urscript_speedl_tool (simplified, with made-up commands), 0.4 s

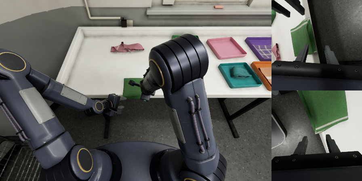R 61 665 420, 0 93 37, 26 -36 90, 50. L -76 681 367, 51 70 50, -27 68 -68, 45. Base. Head 0 56. Camera 748, 0 83 56, 100 0 0

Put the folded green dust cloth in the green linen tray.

right: speedl(in_tool([-0.013, -0.027, 0.008, -0.40, 0.08, -0.26]), a=5)
right: rq_move(133)
left: speedl(in_tool([-0.023, 0.007, 0.008, 0.19, -0.33, -0.05]), a=5)
left: rq_move(152)
set_base([0.000, 0.000, 0.000])
set_head([0.00, 0.00])
